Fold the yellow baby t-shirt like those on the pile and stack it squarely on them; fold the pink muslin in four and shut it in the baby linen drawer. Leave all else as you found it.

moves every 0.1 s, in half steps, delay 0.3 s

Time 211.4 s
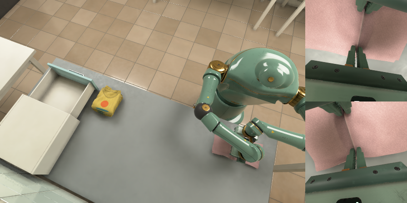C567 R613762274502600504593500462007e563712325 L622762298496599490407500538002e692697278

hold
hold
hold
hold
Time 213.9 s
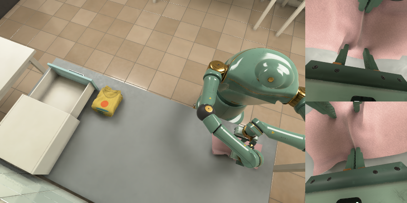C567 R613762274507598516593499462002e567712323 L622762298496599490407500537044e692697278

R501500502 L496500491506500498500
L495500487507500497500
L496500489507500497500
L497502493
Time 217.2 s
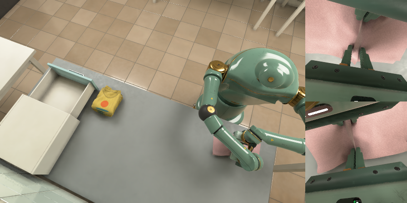C567 R613762275510597522593499462002e569712323 L620763294500600500407500538022e691700277

hold
hold
L500508500499500498500
L502508499499500498496
hold
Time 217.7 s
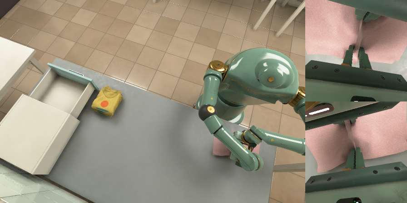C567 R613762275510597522593499462002e569712323 L620763294500600500407500538017e691700277

L503508501
hold
L503508501499500498496
hold
L503508501500500500495
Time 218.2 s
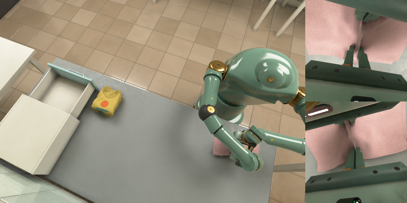C567 R613762275510597522593499462002e569712323 L620763294500600500407500538013e691700277

hold
L503508501501500497495
L501508502501500497495
L500508500500500500495
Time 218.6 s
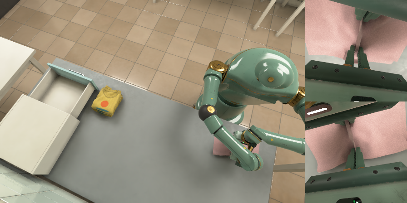C567 R613762275510597522593499462002e569712323 L620763294500600499407500538010e691700277

hold
hold
hold
L503508501
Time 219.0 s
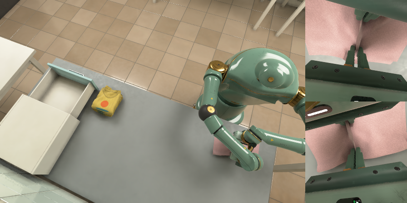C567 R613762275510597522593499462002e569712323 L620763294500600500407500538009e691700277

R500498500 L503506501
R500494500 L503502501
R500488500 L503494501497500499500
R501484502498500501500 L501486502
R501480502 L501480502498500501500
R501480502498500501500 L500476500498500501500
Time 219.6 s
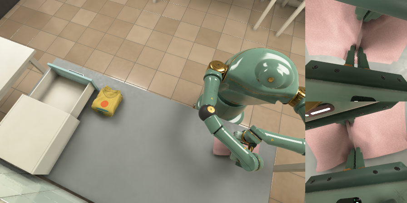C567 R613761274510597522593499462002e569712323 L620762294500600500407500538009e691700277

R501478502499500503500 L500476500496500501500
R499476503497500503500 L501474502
R500474500 L501472502496500501500
R500474500498500501500 L501470502e506488504
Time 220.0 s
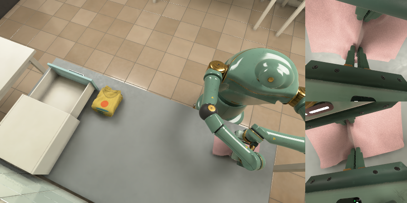C567 R613756274509597521593500462002e569709323 L620758294500600497407501538009e692696278

R501474502498500501500 L501470502496500501500
R501476502496500501500 L501472502
R501476502 L501474502496500501500
R500476500498500501500 L498474501
